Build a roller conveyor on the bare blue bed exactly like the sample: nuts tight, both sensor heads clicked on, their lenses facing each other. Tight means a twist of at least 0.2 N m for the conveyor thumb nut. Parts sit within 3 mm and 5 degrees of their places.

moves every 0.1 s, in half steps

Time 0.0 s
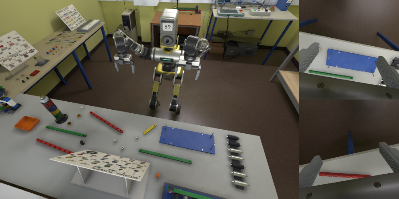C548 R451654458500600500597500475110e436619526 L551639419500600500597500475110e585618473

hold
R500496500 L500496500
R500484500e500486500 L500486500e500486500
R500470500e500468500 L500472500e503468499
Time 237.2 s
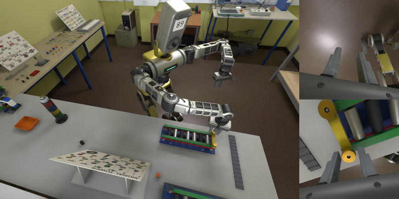C548 R594702359500600500404500528034e523642371 L623688447500600500402500482030e639640517

R500500500500382500500
R500500500500382500500
R500500500500384500500
R500500500500384500500
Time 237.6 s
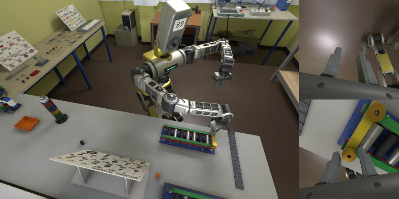C548 R594702359500600500418500442034e523642371 L623688447500600500402500482030e639640517

R500500500500384500500
R500500500500384500500
R500500500500382500500
R500500500500382500500
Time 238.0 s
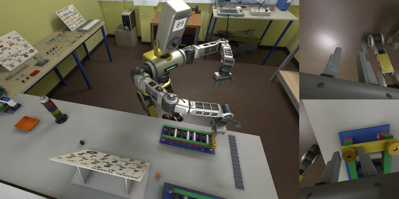C548 R594702359500600500494500400034e523642371 L623688447500600500402500482030e639640517

R500500500500384500500
R500498500500384500500
R500498500500384500500
R500500500498384499500
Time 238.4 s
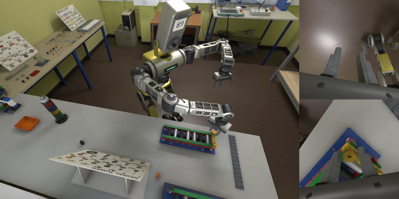C548 R594702359500600500574500433034e523643371 L623688447500600500402500482030e639640517

R500500500500382500500
R501500498500382500500
R500500500500384500500
R500500500500384500500
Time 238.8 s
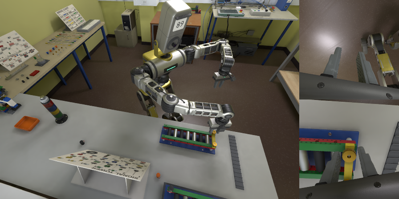C548 R594702359500600500600500505034e523643371 L623688447500600500402500482030e639640517

R500500500500384500500
R500500500500384500500
R500500500499382502500
R500500500499390502500
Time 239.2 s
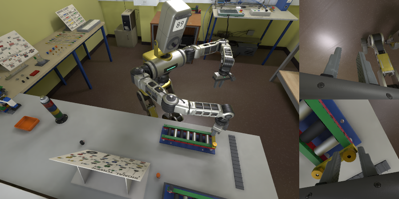C548 R594702359500600500549500587034e523643371 L623688447500600500402500482030e639640517

R500500500500434500500
R500500500500478500500
hold
hold
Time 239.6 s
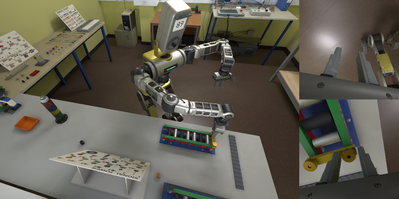C548 R594702359500600500532500595034e523643371 L623688447500600500402500482030e639640517

R500500500500500500466
hold
hold
hold
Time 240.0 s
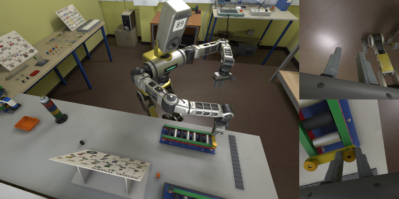C548 R594702359500600500531500595024e523643371 L623688447500600500402500482030e639640517

R500500500500510500500
R500500500501550498500
R500500500501594498500
R500500500500614500500
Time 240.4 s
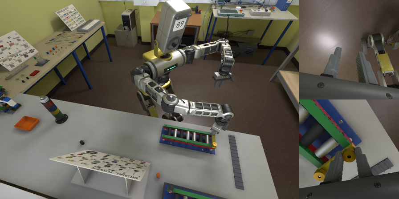C548 R594702359500600500572500569024e523643371 L623688447500600500402500482030e639640517

R500500500500616500500
R500500500500616500500
R500500500500616500500
R500500500500618500500
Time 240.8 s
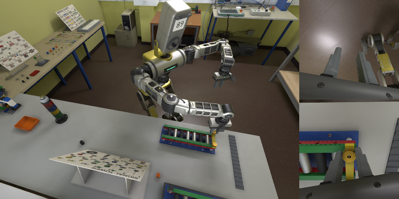C548 R594702359500600500599500487024e523643371 L623688447500600500402500482030e639640517

R500500500500618500500
R500500500500616500500
R500500500500616500500
R500500500500618500500
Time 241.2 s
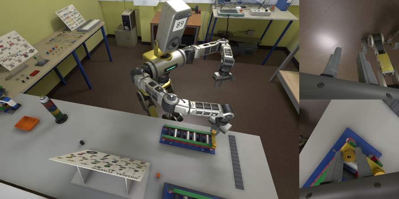C548 R594702359500600500551500414024e523643371 L623688447500600500402500482030e639640517

R500500500500618500500
R500500500500616500500
R500500500500616500500
R500500500500616500500
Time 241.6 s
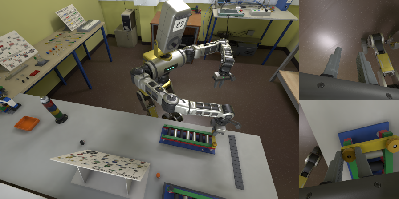C548 R594702359500600500465500406024e523643371 L623688447500600500402500482030e639640517

R499500502500618500500
R499500502500618500500
R499500502500616500500
R499500502500616500500e500490500 Le500502500
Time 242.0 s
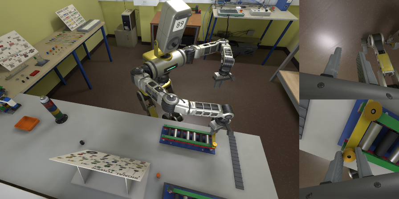C548 R594702359500600500409500458024e523643371 L623688447500600500402500482030e639640517

R499500502500616500500
R499500502500616500500
R499500502500618500500
R499500502500618500500
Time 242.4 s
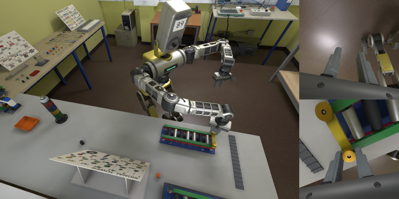C548 R594702359500600500416500555024e523641371 L623688447500600500402500482030e639641517

R500500500500616500500
R500500500500616500500
R500500500500608500510
R500500500500568500500
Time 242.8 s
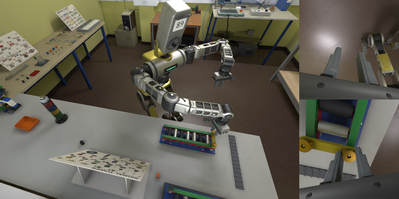C548 R594702359500600500483500598034e523641371 L623688447500600500402500482030e639641517

R500500500500524500500
hold
R500500500500492500500
R500500500500450500500
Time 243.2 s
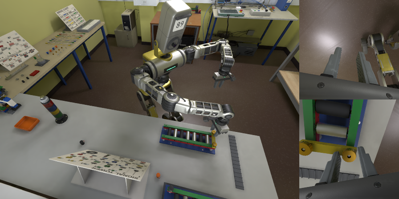C548 R594702359500600500485500599034e523641371 L623688447500600500402500482030e639641517

R500500500500406500500
R500500500500386500500
R500500500500384500500
R500500500500384500500
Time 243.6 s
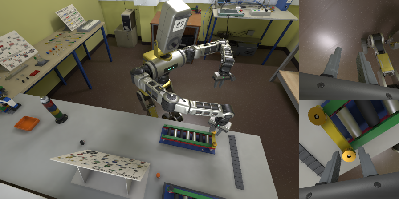C548 R594702359500600500413500549034e523641371 L623688447500600500402500482030e639641517

R500500500500382500500
R500500500500382500500
R500500500500384500500
R500500500500384500500
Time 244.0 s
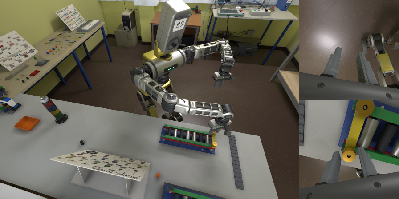C548 R594702359500600500407500462034e523642371 L623688447500600500402500482030e639641517

R500500500500384500500
R500500500500384500500
R500500500500384500500
R500500500500384500500
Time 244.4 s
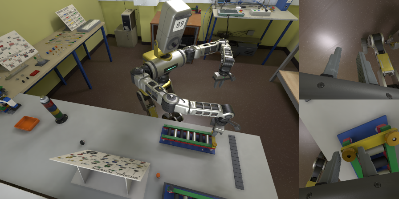C548 R594702359500600500471500404034e523642371 L623688447500600500402500482030e639641517

R500500500500382500500
R500500500500382500500
R500500500500384500500
R500500500500384500500
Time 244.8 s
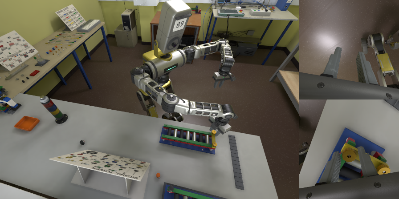C548 R594702359500600500557500418034e523643371 L623688447500600500402500482030e639641517

R500500500500384500500
R500500500500384500500
R500500500500384500500
R500498500500384500500
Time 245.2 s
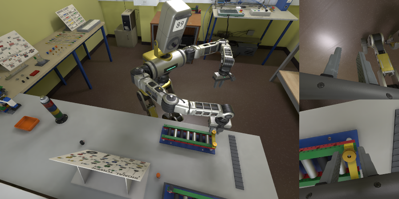C548 R594702359500600500600500493034e523643371 L623688447500600500402500482030e639641517

R500498500500382500500
R500500500500382500500
R500500500500384500500
R500500500500384500500
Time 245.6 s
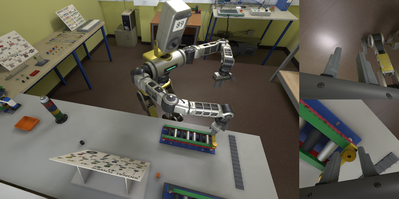C548 R594702359500600500575500566034e523643371 L623688447500600500402500482030e639641517

R500500500500392500500
R500500500500434500500
R500500500500478500500
hold
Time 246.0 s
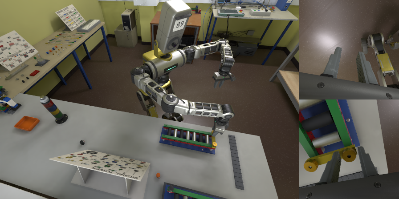C548 R594702359500600500533500595034e523643371 L623688447500600500402500482030e639641517

hold
R500500500500500500466
hold
hold
hold
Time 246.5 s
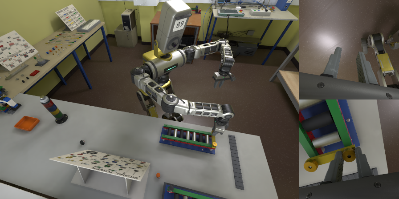C548 R594702359500600500533500595023e523643371 L623688447500600500402500482030e639641517

R500500500500508500500
R500500500500550500500
R500500500500594500500
R500500500500612500500
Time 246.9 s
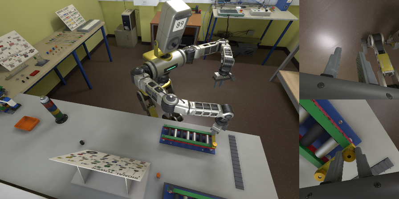C548 R594702359500600500573500569023e523643371 L623688447500600500402500482030e639641517

R500500500500616500500
R500500500500618500500
R500500500500618500500
R500500500500616500500
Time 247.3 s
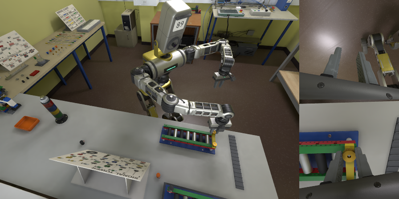C548 R594702359500600500599500486023e523643371 L623688447500600500402500482030e639641517

R500500500500616500500
R500500500500616500500
R500500500500618500500
R498500499500618500500
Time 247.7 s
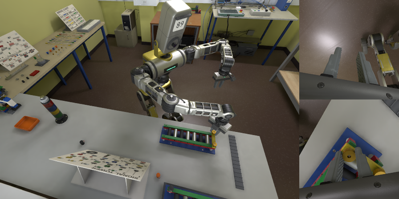C548 R594702359500600500560500420023e523643371 L623688447500600500402500482030e639641517

R498500499500616500500
R500500500500616500500
R499500502500618500500
R499500502501618498500
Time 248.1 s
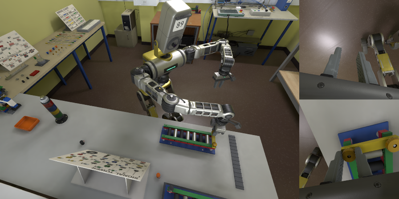C548 R594702359500600500464500407023e523643371 L623688447500600500402500482030e639641517

R499500502501616498500
R499500502502616501500
R499500502502616501500
R499500502500616500500e499492497
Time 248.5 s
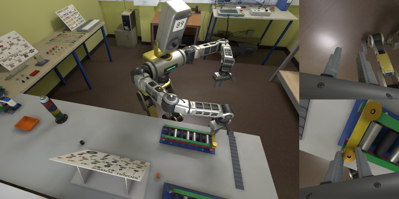C548 R594702358500600500405500469023e523643371 L623688447500600500402500482030e639641517

R499500502500616500500
R499500502503618499500
R499500502503618499500
R501500503500616500500
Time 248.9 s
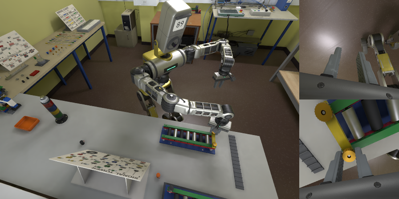C548 R594702359500600500411500546023e523642371 L623688447500600500402500482030e639640517

R501500503500616500500
R502500501500616500500
R502500501500608500510
R502500501500568500500
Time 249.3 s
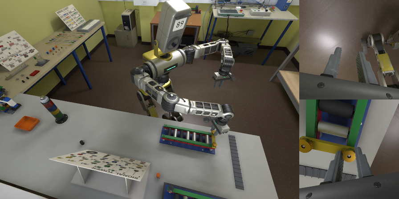C548 R594702359500600500483500599033e523641371 L623688447500600500402500482030e639640517

R500500500501524498500
R498500499
R498500499500492500500
R500500500500450500500
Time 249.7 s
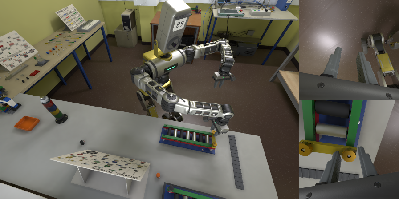C548 R594702359500600500480500598033e523641371 L623688447500600500402500482030e639640517

R500500500500406500500
R500500500500386500500
R500500500500382500500
R500500500500382500500
